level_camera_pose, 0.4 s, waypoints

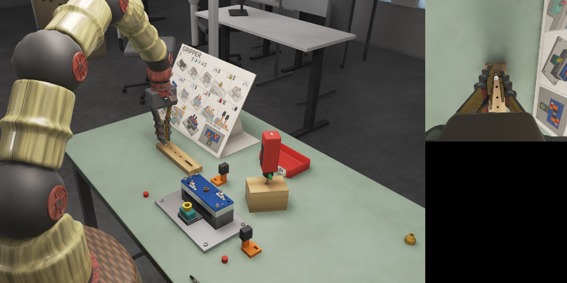R -167 685 1194, 0 100 0, 81 0 58, 10. Camera 735, 0 51 86, 100 0 0
R458671548500600500581500558010

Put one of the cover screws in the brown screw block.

R458671548500600500581500558020
